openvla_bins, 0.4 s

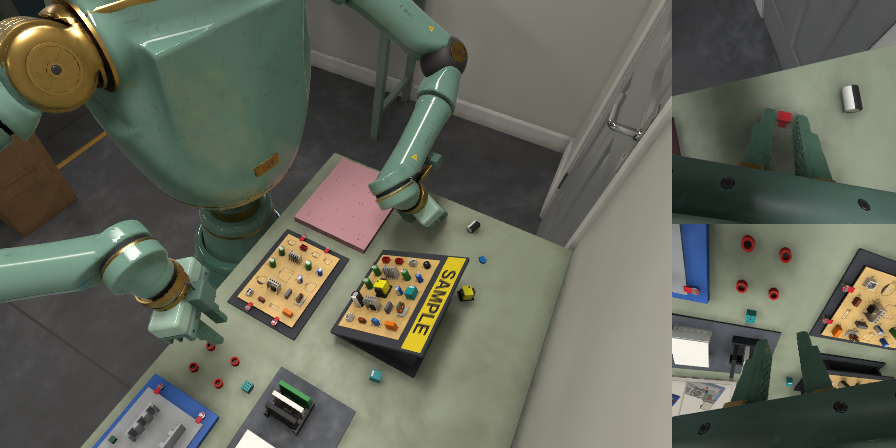R -188 163 712, 33 59 74, 1 -78 62, 26. L 225 -29 1000, 58 18 80, 51 68 -53, 19. Base. Camera 1585, 1 -62 -79

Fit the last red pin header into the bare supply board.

128 128 128 128 128 128 60 131 130 132 128 127 126 44 128 128 128
